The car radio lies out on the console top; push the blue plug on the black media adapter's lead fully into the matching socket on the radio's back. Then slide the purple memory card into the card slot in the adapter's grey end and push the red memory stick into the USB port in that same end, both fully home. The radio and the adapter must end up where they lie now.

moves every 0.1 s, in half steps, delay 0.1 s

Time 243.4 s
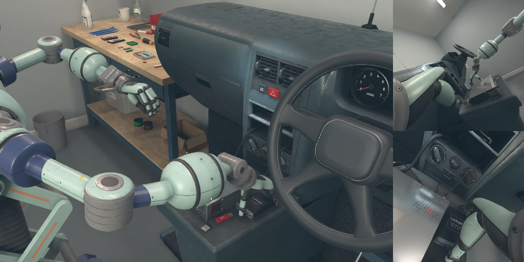C529 R540673451503600501584497554096t515490623i521605625m504603625r488601622e452614386 L456633525550579464435561545000t514455623i522448626m504450625r488449622e348596597

Rm500492500r500494500
hold
Rt501520504i500490502m500493501
Ri500491502
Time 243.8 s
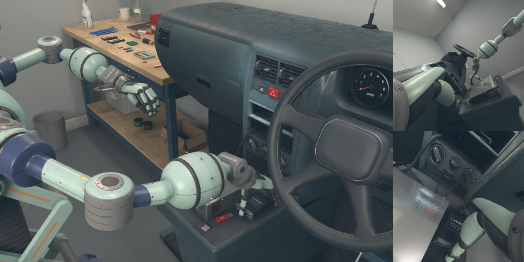C529 R540673451502600501584498554096t514490624i521601625m504602625r488595622e452614386 L456633525550579464435561545000t514455623i522448626m504450625r488449622e348596597

hold
Rm500492501
hold
Rt501519504i499490502
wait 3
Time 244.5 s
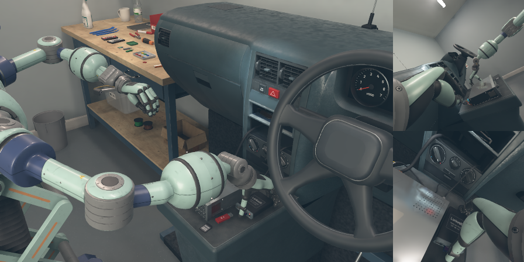C529 R540673451502600501584498554096t514490624i521601625m504602625r488595622e452614386 L456633525550579464435561545000t514455623i522448626m504450625r488449622e348596597

Rt501519504
hold
Rt501518504
hold
hold
hold
Ri500491502
Rm500492501
hold
hold
hold
hold
hold
Rt501518504
hold
hold
Rt501517504
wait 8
R499504496500486500500
R502504496500472500500
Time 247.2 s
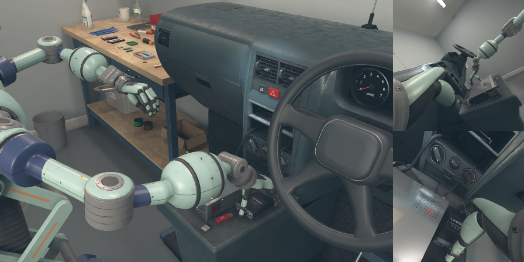C529 R540673451502600501583498555096t515490624i521601625m504602625r488595622e452614386 L456633525550579464435561545000t514455623i522448626m504450625r488449622e348596597

R503504497501468499500t499517504
R504502499501472499500
R503502497501482499500t497518504m500493501
hold
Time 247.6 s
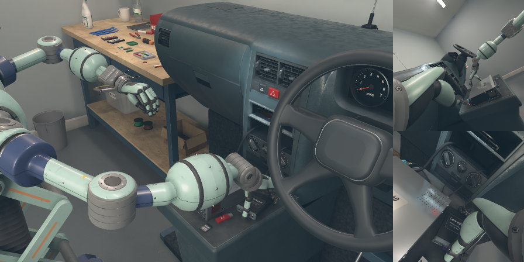C529 R541673451502600501570498571096t517489623i521600625m504601626r488595622e453615389 L456633525550579464435561545000t514455623i522448626m504450625r488449622e348596597

Rt497518504
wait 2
Rt499511503i500495501m500495501
Rt500503501i500499500m500499500
Rt500499500i500501500m500501500
